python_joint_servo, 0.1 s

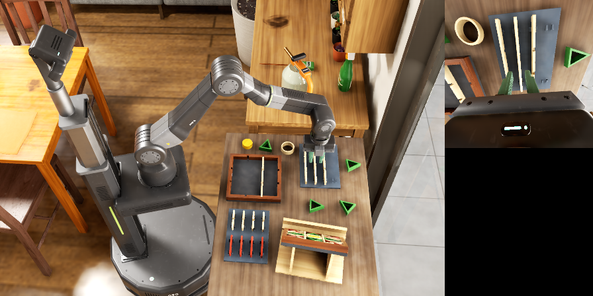R joints 6 50 63 0 68 -81, 661 -133 889, -1 0 -100, 97 -26 -1, 26. Torso joints 405. Base. Camera 205 -1106 2343, 7 60 -79, 98 -18 -6
arm.servo_j([0.110, 0.879, 1.091, -0.006, 1.179, -1.418])
arm.gripper.move(0.026)
torso.move(0.405)
base.move(0.000, 0.000, 0.000)

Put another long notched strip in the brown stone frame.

arm.servo_j([0.104, 0.951, 0.968, -0.005, 1.223, -1.412])
